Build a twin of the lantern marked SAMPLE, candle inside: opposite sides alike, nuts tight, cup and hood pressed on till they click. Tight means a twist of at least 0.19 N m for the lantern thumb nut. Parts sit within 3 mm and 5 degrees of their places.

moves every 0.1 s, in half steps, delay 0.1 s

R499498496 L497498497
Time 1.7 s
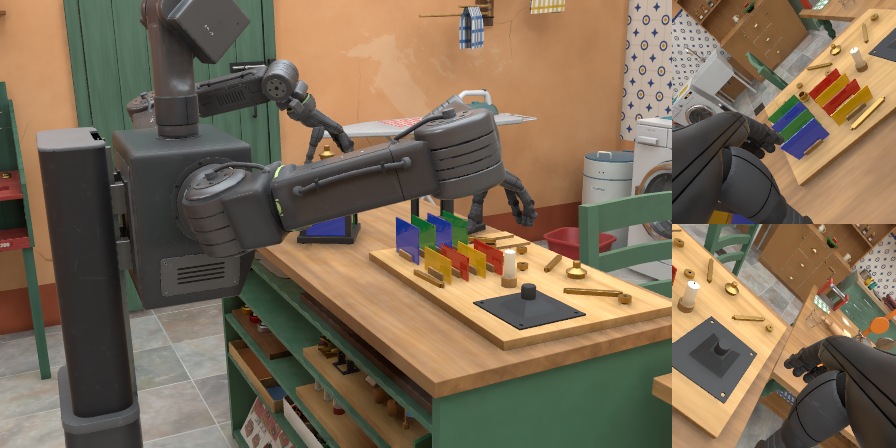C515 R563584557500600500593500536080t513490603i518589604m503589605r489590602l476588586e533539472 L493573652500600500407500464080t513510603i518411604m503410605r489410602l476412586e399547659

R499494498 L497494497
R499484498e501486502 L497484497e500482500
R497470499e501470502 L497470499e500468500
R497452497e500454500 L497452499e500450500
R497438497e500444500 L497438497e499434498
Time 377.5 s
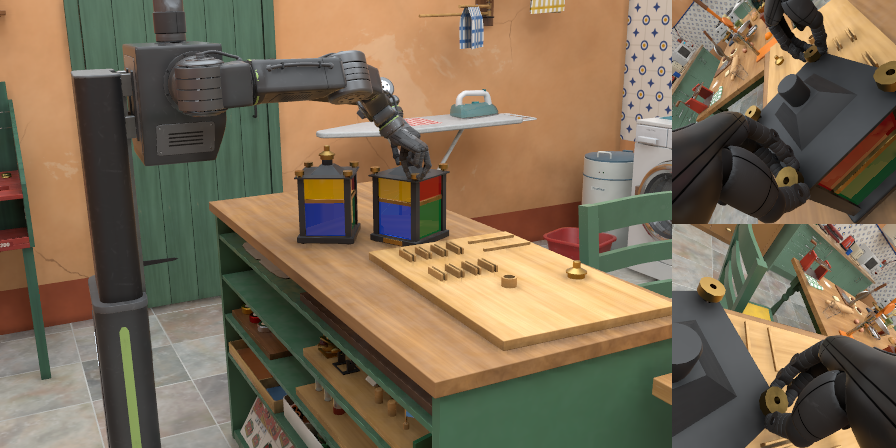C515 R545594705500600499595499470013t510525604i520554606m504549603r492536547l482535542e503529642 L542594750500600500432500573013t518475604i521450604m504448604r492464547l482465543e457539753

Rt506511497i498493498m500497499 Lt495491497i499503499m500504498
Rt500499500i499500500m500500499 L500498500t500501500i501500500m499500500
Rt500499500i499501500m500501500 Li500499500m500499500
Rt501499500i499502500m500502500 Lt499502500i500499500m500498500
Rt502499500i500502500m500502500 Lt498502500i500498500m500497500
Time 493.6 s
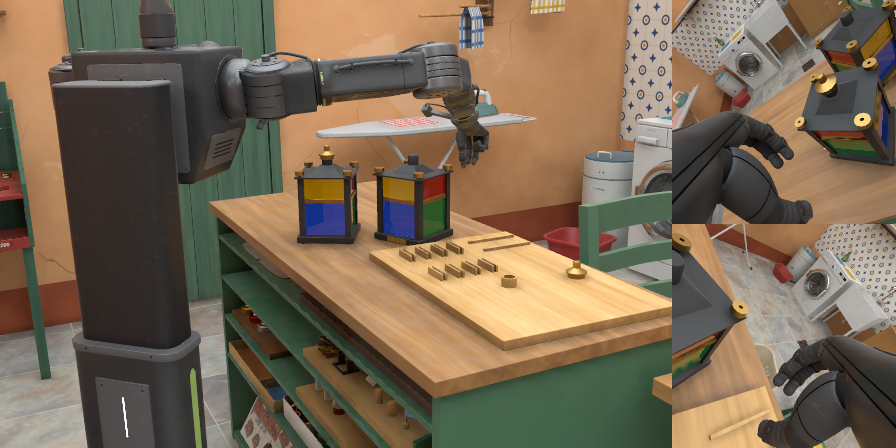C515 R577586696500600500556500583032t512517604i520562605m505562605r492534556l483533550e543525606 L440564736500600500421501439040t513487604i520435605m505434605r491467555l482467550e347525704

R583564385500550500500e505518456 L358500508498508501500e391504447
R582564381499550498500e502516461 L357500500498506501500
R584562381499550498500 L357500493498506501500
R583562379499548498500 L358502485498508501500
R582558377499548498500 L359504478499508503500
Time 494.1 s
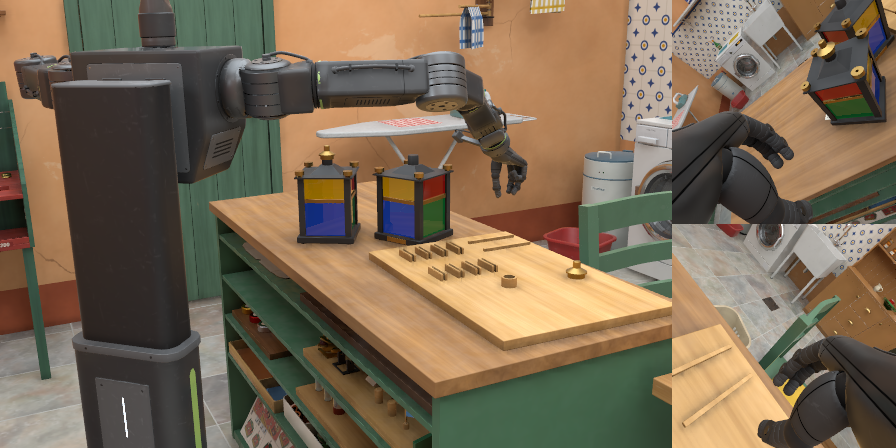C515 R595600673500600500581500559032t512517604i520562605m505562605r492534556l483533550e544529596 L412564737501600501418501443040t513487604i520435605m505434605r491467555l482467550e324527693

R580556376499548498500 L361504471499508503500
R579556374500550500500 L362504462499508503500
R576556371500550500500 L366504455498508501500
R574552371499548498500 L371504451500508500500
R565542382499538498500 L387504450
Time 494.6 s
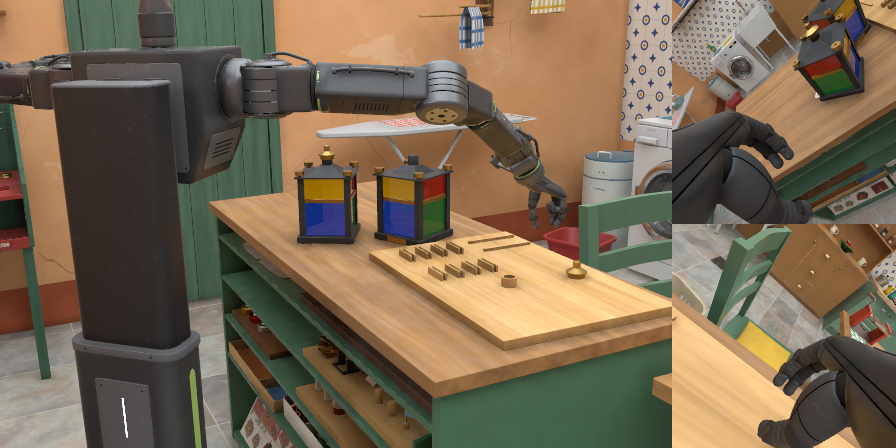C515 R612612648499600500596501528032t512517604i520562605m505562605r492534556l483533550e544533592 L384565732500600501415500447040t513487604i520435605m505434605r491467555l482467550e305528674

R555528403499526498500 L407504452498504501500
R537514438499514498500 L439502467
L467502481
hold
hold
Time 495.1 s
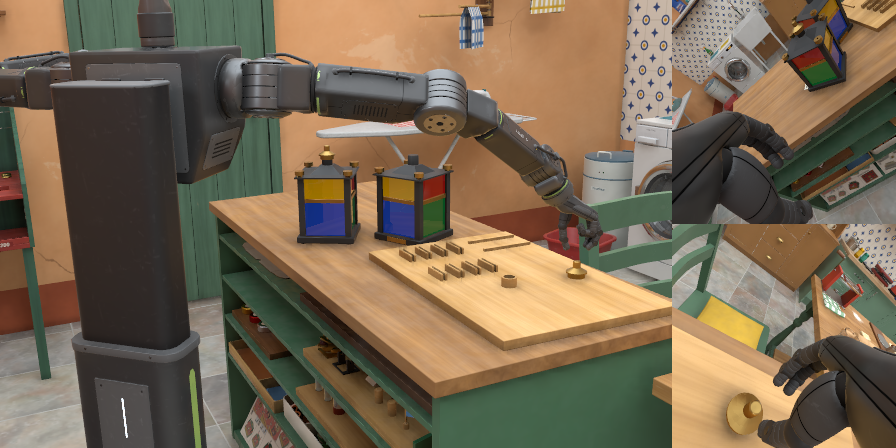C515 R622618630500600500600500510032t512517604i520562605m505562605r492534556l483533550e544537592 L367566723500600500414500450040t513487604i520435605m505434605r491467555l482467550e297528658

hold
hold
hold
L499498498
R499500498
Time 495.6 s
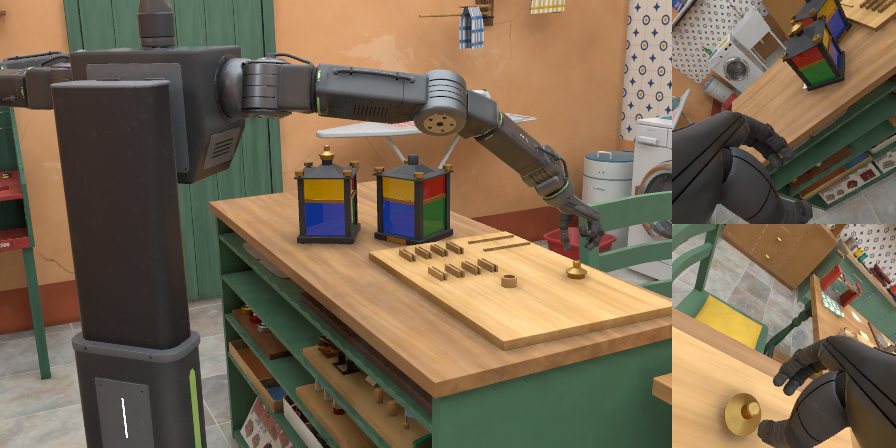C515 R622618630500600500600500510032t512517604i520562605m505562605r492534556l483533550e544537592 L367566723500600500414500450040t513487604i520435605m505434605r491467555l482467550e297528658

hold
hold
hold
R499518503
R500538506t500502500i500498500m500497500
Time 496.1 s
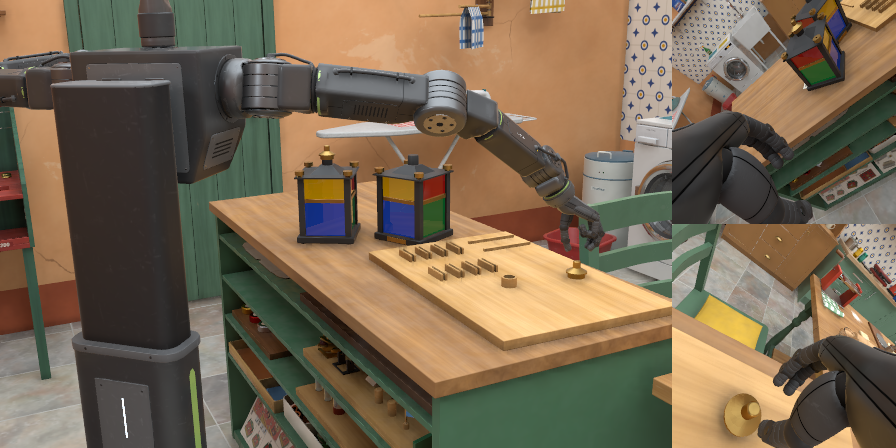C515 R622618630500600500600500510032t512517604i520562605m505562605r492534556l483533550e544538592 L367566724500600500414500450040t513487604i520435605m505434605r491467555l482467550e297528658

R499552509t500504500i500499500m500498500r500500499
R498554507t501509498i499496499m500496499r500500498l500500498
R499538504t500501500i499500500m500499500r500499500l499500500
R498520501i500499500r500500501
Rr500500501l500500501
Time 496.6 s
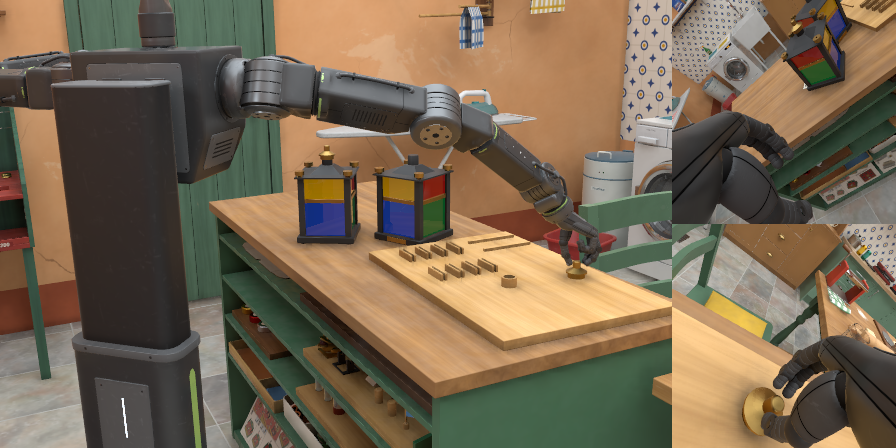C515 R623628632500600500599500510024t513522604i519559605m505559605r492534555l482533550e543544599 L367566724500600500414500450040t513487604i520435605m505434605r491467555l482467550e297528658

Rt500501500m500498500
Rt500504500i500496500m500495500
Rt500505500
Rt500504500i500496500m500495500
Rt500504500i500496500m500495500 L499500498
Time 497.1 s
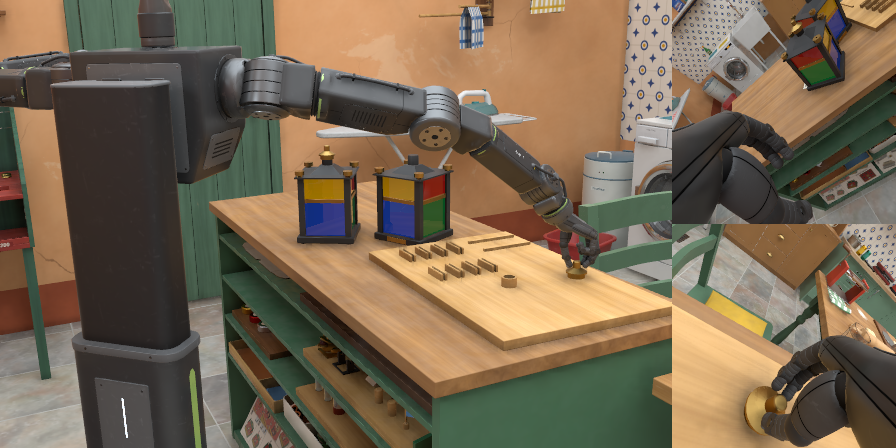C515 R623628632500600500600500510018t513524604i520556605m505554605r492534556l482533550e542545600 L367566724500600500414500450040t513487604i520435605m505434605r491467555l482467550e297528658

Rt500504500m500495500
Rt500504500i500496500m500495500
Rt500499500i500496500m500495500
Rm500500499
Ri500496500m500501499
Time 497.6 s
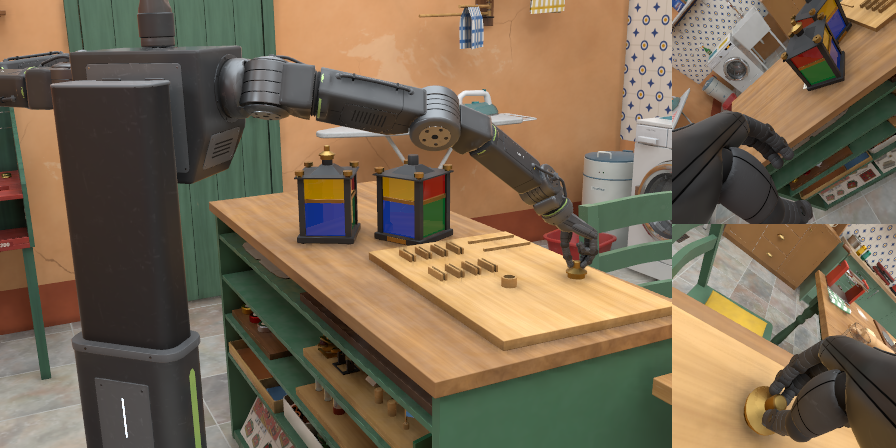C515 R623628632500600500600500510012t513525605i520550605m506549606r492534556l482533550e542545600 L367566724500600500414500450040t513487604i520435605m505434605r491467555l482467550e297528658

Ri500496500
Ri500496500
Rt500506499i500499500m500498500
Rt500509498i499498499m500496499r500500498l500500498
hold
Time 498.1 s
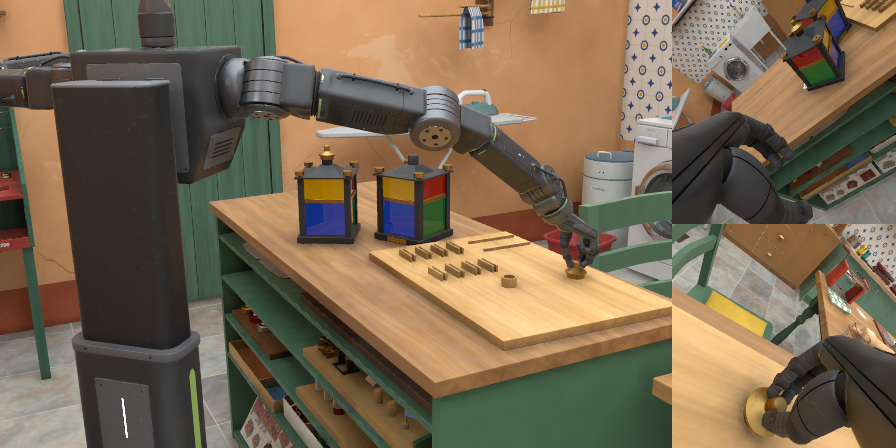C515 R622628632500600500600500510010t513526605i520548606m506550605r492534556l482533550e542545600 L367566724500600500414500450040t513487604i520435605m505434605r491467555l482467550e297528658

R499492498t501508498i499496498m499496498r500500497l501500498
R499480498t501510497i499495498m499495498l501500498
R499462498t501511497m499494498r500500498
R499444496r500500498l500500498
R499444496i499495498m500495498r500500498l500500498
